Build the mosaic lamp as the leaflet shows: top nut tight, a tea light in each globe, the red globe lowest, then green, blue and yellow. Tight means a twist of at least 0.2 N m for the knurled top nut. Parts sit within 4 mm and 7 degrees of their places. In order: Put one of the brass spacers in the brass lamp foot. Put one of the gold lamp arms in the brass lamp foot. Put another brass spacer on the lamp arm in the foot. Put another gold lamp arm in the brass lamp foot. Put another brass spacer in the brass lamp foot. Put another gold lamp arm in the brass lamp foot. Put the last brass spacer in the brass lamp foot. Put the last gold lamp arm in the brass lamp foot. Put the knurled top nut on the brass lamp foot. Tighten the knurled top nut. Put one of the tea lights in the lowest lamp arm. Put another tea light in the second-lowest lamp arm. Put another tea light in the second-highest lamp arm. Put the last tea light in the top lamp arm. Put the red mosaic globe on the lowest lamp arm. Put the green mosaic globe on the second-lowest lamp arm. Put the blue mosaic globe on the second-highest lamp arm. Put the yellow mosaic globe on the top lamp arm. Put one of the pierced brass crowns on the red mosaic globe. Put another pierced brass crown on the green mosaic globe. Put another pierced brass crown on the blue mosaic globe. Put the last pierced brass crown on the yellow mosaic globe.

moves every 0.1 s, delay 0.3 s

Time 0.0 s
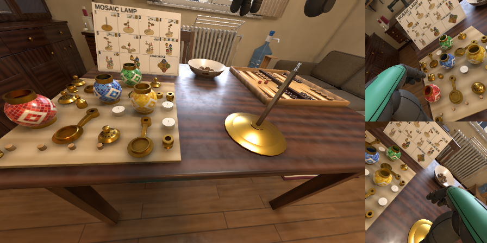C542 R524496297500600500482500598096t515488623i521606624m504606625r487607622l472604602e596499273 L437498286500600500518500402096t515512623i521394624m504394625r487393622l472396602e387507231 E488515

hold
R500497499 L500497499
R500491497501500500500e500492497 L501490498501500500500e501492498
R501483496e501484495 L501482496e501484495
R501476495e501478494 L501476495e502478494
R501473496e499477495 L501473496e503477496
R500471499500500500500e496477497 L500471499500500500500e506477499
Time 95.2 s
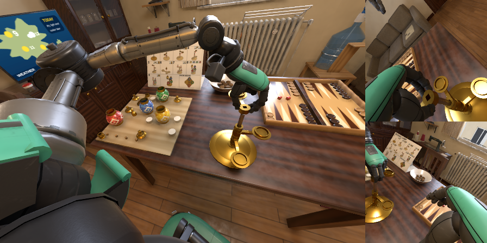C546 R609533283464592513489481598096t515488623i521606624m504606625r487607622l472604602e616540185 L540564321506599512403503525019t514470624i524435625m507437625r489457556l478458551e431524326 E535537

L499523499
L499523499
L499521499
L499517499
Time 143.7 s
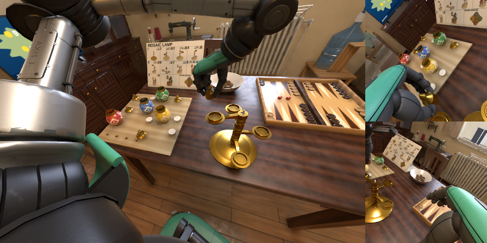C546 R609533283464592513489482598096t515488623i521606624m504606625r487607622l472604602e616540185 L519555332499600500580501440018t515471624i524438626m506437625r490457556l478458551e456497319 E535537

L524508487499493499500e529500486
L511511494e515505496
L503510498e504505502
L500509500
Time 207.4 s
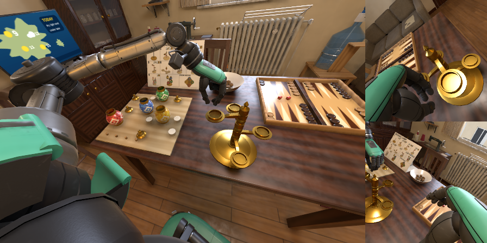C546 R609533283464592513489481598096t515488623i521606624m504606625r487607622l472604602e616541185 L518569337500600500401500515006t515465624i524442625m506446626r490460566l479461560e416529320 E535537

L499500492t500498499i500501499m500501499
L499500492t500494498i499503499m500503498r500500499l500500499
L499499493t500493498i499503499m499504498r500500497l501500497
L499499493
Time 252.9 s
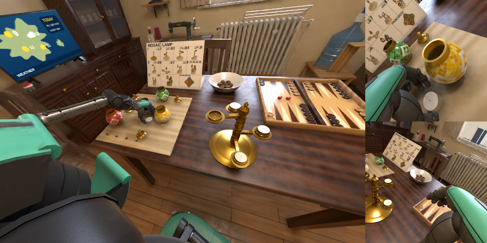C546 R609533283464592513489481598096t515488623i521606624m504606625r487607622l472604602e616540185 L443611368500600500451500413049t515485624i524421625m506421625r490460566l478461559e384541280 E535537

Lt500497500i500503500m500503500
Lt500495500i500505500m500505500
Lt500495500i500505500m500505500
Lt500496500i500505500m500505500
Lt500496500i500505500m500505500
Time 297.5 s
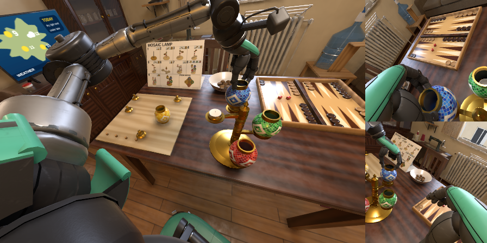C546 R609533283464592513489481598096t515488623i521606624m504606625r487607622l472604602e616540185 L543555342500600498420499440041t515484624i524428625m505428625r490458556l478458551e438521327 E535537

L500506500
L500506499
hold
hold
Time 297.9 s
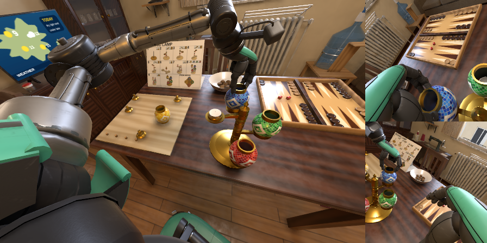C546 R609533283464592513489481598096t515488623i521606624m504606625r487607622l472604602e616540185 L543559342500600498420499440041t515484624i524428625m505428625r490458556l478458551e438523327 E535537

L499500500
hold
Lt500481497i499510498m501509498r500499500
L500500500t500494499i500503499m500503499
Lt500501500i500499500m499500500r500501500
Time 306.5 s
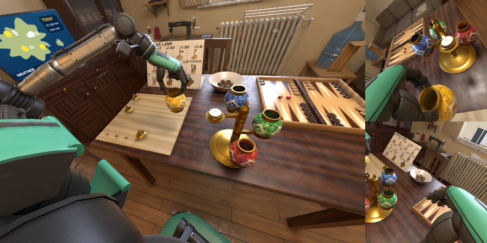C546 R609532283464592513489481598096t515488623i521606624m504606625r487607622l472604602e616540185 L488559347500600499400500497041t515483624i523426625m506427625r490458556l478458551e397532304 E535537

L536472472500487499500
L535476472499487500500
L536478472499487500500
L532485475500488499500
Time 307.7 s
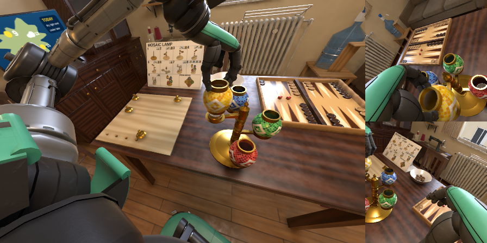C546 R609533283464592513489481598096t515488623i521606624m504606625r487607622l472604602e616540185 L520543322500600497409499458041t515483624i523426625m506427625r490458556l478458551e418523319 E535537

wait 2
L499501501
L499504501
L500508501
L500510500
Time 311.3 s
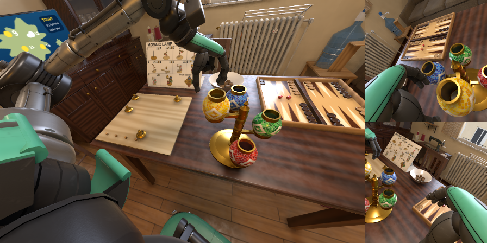C546 R609532283464592513489481598096t515488623i521606624m504606625r487607622l472604602e616540185 L514549334500600497409499458062t515492625i524415626m507415625r490460566l478461560e412526317 E535537

L480523543
L480524543501500500500
L480525543e498502499
L480527543
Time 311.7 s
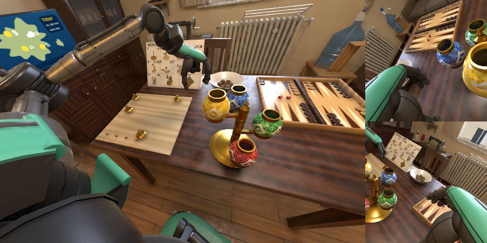C546 R609532283464592513489481598096t515488623i521606624m504606625r487607622l472604602e616540185 L506558353500600498409499458062t515492625i524415626m507415625r490460566l478461560e408530314 E535537

L480526543
L480528542
L480528542
L481529541502500500500
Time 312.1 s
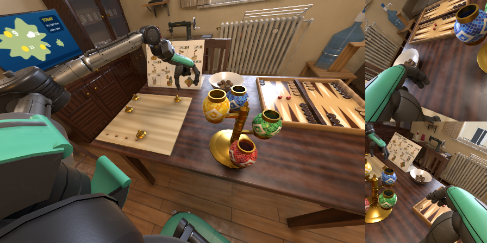C546 R609533283464592513489481598096t515488623i521606624m504606625r487607622l472604602e616540185 L497570372500600498409499459062t515492625i524415626m507415625r490460566l478461560e408532314 E535537

L482529541
L482530540
L483530538
L484530534
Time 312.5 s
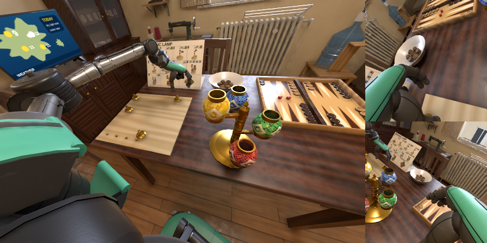C546 R609533283464592513489481598096t515488623i521606624m504606625r487607622l472604602e616540185 L489582390500600499409500459062t515492625i524415626m507415625r490460566l478461560e412534317 E535537

L488527527
L492523517e518506507
L496515509
hold
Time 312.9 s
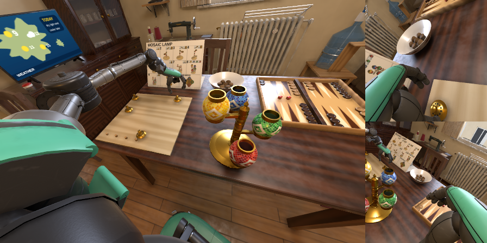C546 R609533283464592513489481598096t515488623i521606624m504606625r487607622l472604602e616540185 L482595405500600499409500459062t515492625i524415626m507415625r490460566l478461560e422539323 E535537

L500501500
L500500500
hold
L500504500t500495500i500505500m500506500
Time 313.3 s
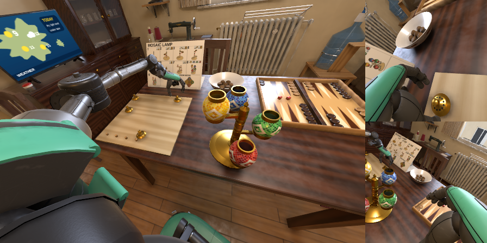C546 R609533283464592513489481598096t515488623i521606624m504606625r487607622l472604602e616540185 L481600409500600500409500459062t515492625i524415626m507415625r490460566l478461560e428541325 E535537

L499510500t500489500i500511500m500511500
L499515501t500489500i500511500m500512500
L500515501t500489500i500510500m500510500
L501511500t500497500m500505500
Lt500497500m500503500
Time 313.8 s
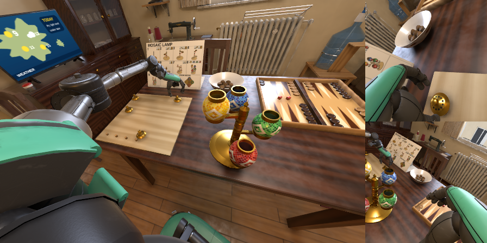C546 R609533283464592513489481598096t515488623i521606624m504606625r487607622l472604602e616540185 L480603409500600500409500459052t515487625i524420626m507421625r490460566l478461560e428542325 E535537

Lt500498499i500502499
Lt501489498i499506499m499506499r500500498l501499498
Lt500498500i500501500m500501500r500501500l501500500
Lt500495499i500503499m500502499r500500499l500500499
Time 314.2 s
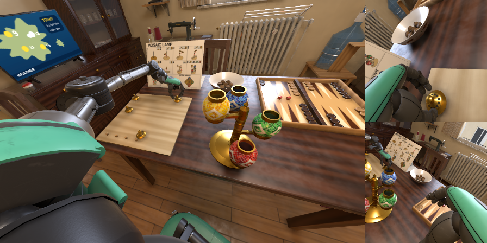C546 R609533283464592513489481598096t515488623i521606624m504606625r487607622l472604602e616540185 L480607409500600500409500458034t515479625i524430626m507430625r490460566l478461560e430544325 E535537

Lt499499501i501502501m500503501r500500501l500500501
Lt500498501i500503501
Lt500498501i500503501m500504501
Lt500495500i500506500m500506500
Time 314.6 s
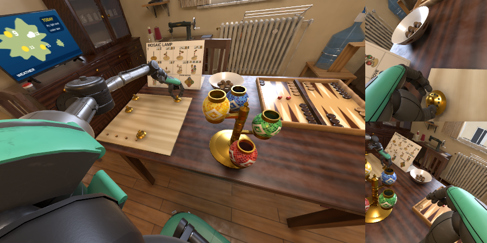C546 R609533283464592513489481598096t515488623i521606624m504606625r487607622l472604602e616540185 L480607409500600500409500458023t515472624i523434625m506433625r490460565l479461559e430544325 E535537

Lt500495500i500507500m500506500
Lt500495500i500507500m500506500
Lt500497500m500506500
Lt500498499i500503499m500502499
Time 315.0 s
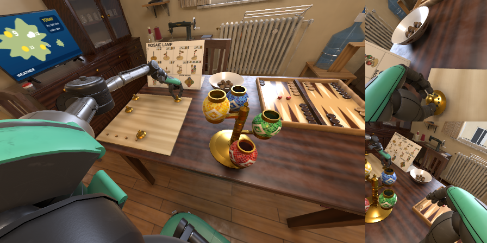C546 R609533283464592513489481598096t515488623i521606624m504606625r487607622l472604602e616540185 L480607409500600500409500458013t515468625i524440626m506440626r490460566l479461560e430544325 E535537

L500499500t501493498i499504498m500502498
L500496500t501488496i499506497m500503497r500500497l500500498
L500491500t501486496i498507498m500505498l501500497
L500488499r500500497
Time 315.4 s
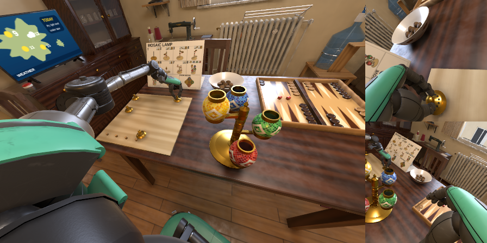C546 R609533283464592513489481598096t515488623i521606624m504606625r487607622l472604602e616540185 L480607409500600500409500458009t515468625i524443626m506443626r490460566l479461560e430544325 E535537

L500485499m499506498r500500497l501499497
L500485500t502490497m499505497r500500497
L499486500t502492498i499506498m500504498r500500497l500500498
L499490500r500500497l500500498
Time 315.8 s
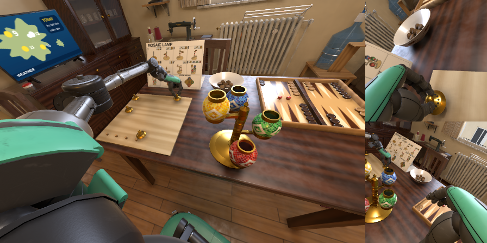C546 R609533283464592513489481598096t515488623i521606624m504606625r487607622l472604602e616540185 L480604409500600500409500458008t514466624i524443626m507443626r490460563l479461557e429543325 E535537

Ll500500498
L500498500r500499498l500499498
hold
hold
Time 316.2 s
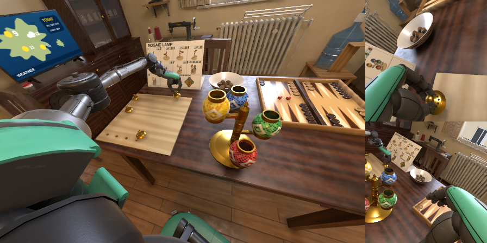C546 R609533283464592513489481598096t515488623i521606624m504606625r487607622l472604602e616540185 L480599409500600500409500458008t515466625i524443626m507444625r490460559l479460553e428541325 E535537

L502490496r499499499l500499499
L505479492
L509469484500502500500
L513463475500503500500r500498499
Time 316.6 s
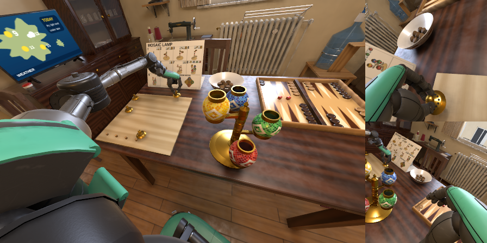C546 R609533283464592513489481598096t515488623i521606624m504606625r487607622l472604602e616540185 L480598409500600500409500458008t515466625i524443626m507444625r490459557l478459552e428541325 E535537

L517460468500503500500t502490497e479484491
L519460465500504500500t502489496i498507497
L520461463499504500500t503488496m499504498
L520462463499504500500t503488496i498508497m499505498
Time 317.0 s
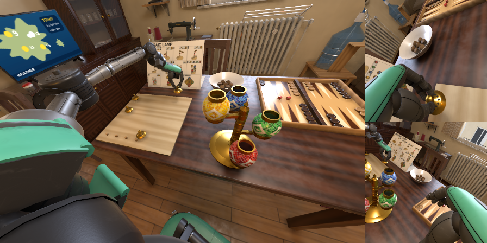C546 R609533283464592513489481598096t515488623i521606624m504606625r487607622l472604602e616540185 L485585401500600500408500461008t515466625i524443626m507444625r490457556l478458551e422537322 E535537

L520464461499505500500
L520465460499505500500m500504498
L521465459499505500500
L522466459499505500500
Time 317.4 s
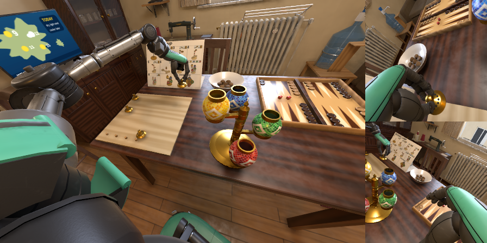C546 R609533283464592513489481598096t515488623i521606624m504606625r487607622l472604602e616540185 L493568386500600501406500466007t515466624i524443626m506444625r490457556l478458551e415532319 E535537

L522468458499505500500
L523470457499504500500e504490502
L523472457500505500500e504488502
L524473456500505500500
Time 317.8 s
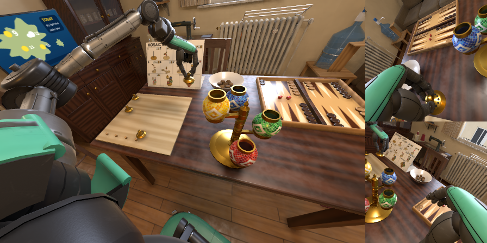C546 R609533283464592513489481598096t515488623i521606624m504606625r487607622l472604602e616540185 L502554368500600500404500473007t515466624i524443626m506444625r490457556l478458551e413529317 E535537

L524475455499505500500
L525477454499505500500
L525480453499505500500
L525483453500505500500
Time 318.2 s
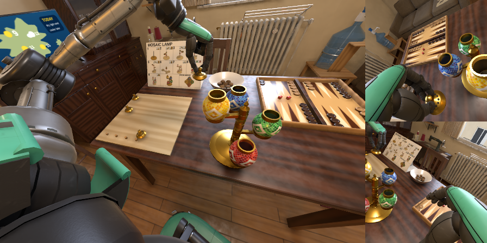C546 R609533283464592513489481598096t515488623i521606624m504606625r487607622l472604602e616540185 L512542350500600500402500479007t515466624i524443626m506444625r490457556l478458551e415525318 E535537

L526488452500506500500
L526494451499506500500e519488506
L526503452499505500500e519490506
L525512454500505499500t501488497i498509497m500503499e520494506
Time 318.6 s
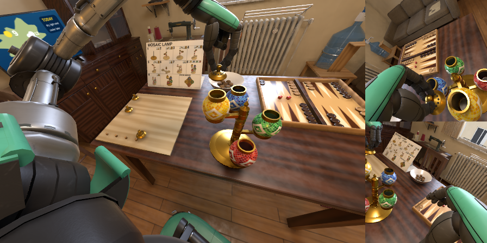C546 R609533283464592513489481598096t515488623i521606624m504606625r487607622l472604602e616540185 L522534330500600501401500487007t515466624i524443626m506444625r490457556l478458551e421521321 E535537

L522525458500505499500e516500506
L518537465499504500500e514504506
L513545474499503500500e508510505
L509547483e505512504
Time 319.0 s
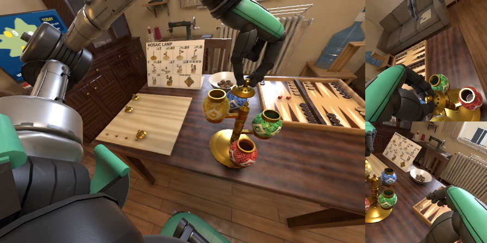C546 R609533283464592513489481598096t515488623i521606624m504606625r487607622l472604602e616540185 L533537310500600501400500495007t515466624i524443626m506444625r490457556l478458551e430517324 E535537

L505541491500501499500
L502532495
L501524498
L500520499t502492497i499507497m500502499
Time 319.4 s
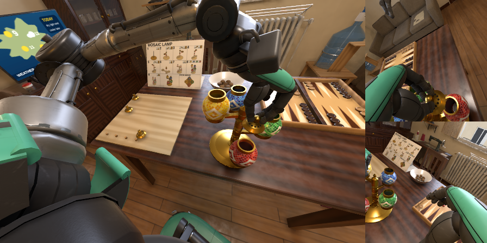C546 R609533283464592513489481598096t515488623i521606624m504606625r487607622l472604602e616540185 L538556300499600500400499498007t515465624i524443626m506444625r490457556l478458551e435520326 E535537

L499515500
L499512500t502492498
L499510500i498507498
L500507500
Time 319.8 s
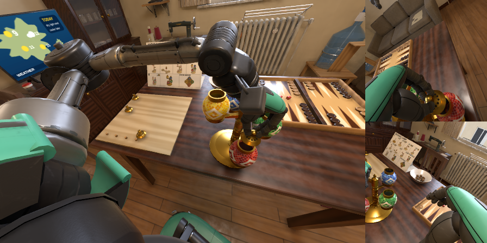C546 R609532283464592513489481598096t515488623i521606624m504606625r487607622l472604602e616540185 L539566299500600500400500499007t515466624i524443626m506444625r490457556l478458551e435524327 E535537

L500504500
hold
hold
hold
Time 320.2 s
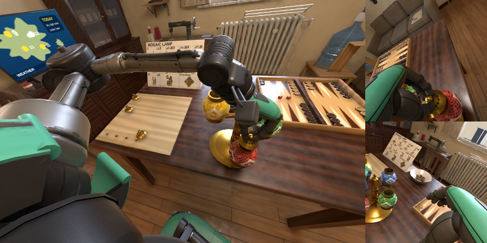C546 R609532283464592513489481598096t515488623i521606624m504606625r487607622l472604602e616540185 L539570299500600500400500499007t515466624i524443626m506444625r490457556l478458551e434526327 E535537

L500501500
L500504501
L500506501
L500507500
L500507499
L500506499
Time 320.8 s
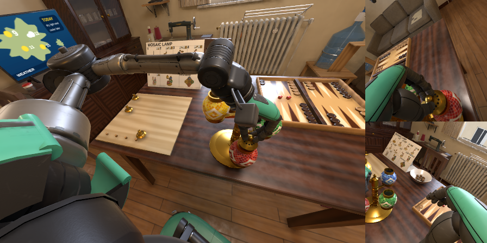C546 R609532283464592513489481598096t515488623i521606624m504606625r487607622l472604602e616540185 L539571299500600500400500499007t515466625i524443626m506444625r490457556l478458551e434527327 E535537

hold
L500501500
hold
hold
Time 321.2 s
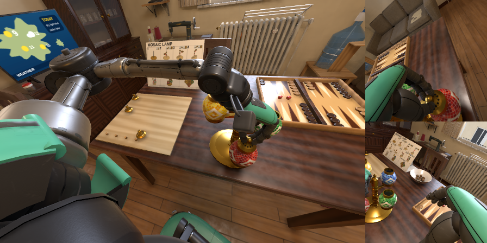C546 R609532283464592513489481598096t515488623i521606624m504606625r487607622l472604602e616540185 L539574299500600500400500499007t515466625i524443626m506444625r490457556l478458551e434528327 E535537

Lt501495499i499504499m500501500
Lt500501500i500501500m500500501
Li500499500m500499500
Lt500501500i500498500m500498500
Lt500502500i500497500m500497500
Lt500503500i500497500m500497500
Lt500507500i499491500m500491500r500502503l501502502
Lt501507500i499490500m500490500r500501503l501503503
Li500493500r500502506l500502505
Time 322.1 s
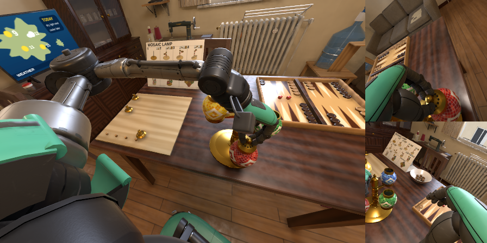C546 R609533283464592513489481598096t515488623i521606624m504606625r487607622l472604602e616540185 L539574299500600500400500499012t514468625i524441626m506442626r490457556l478458551e434528327 E535537

Lt500502500i500498500r500500504
Li500500499r500500502l501500503
Lr500500502l501500502
Lr500500502
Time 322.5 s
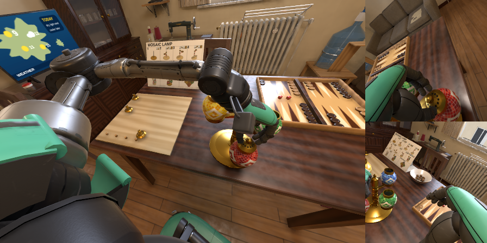C546 R609532283464592513489481598096t515488623i521606624m504606625r487607622l472604602e616540185 L539575299500600500400500499029t515476625i524431626m506432626r490459560l479461555e434528327 E535537

Lr500500502l500500502
L499497500r500500502
L499491500
L498485498r500501501
L495481496r500501501e498488497
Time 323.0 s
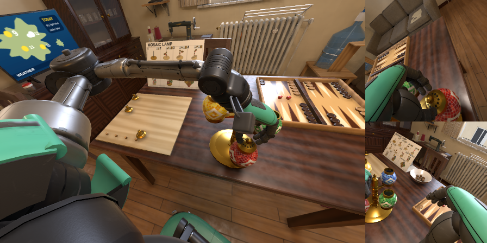C546 R609532283464592513489481598096t515488623i521606624m504606625r487607622l472604602e616540185 L539574299500600500400500499030t515476625i524431625m506431626r490459564l479461559e434528327 E535537

L486478496e487490495
L472476497e472495490
L460478500e459501484
L453479505e452501476
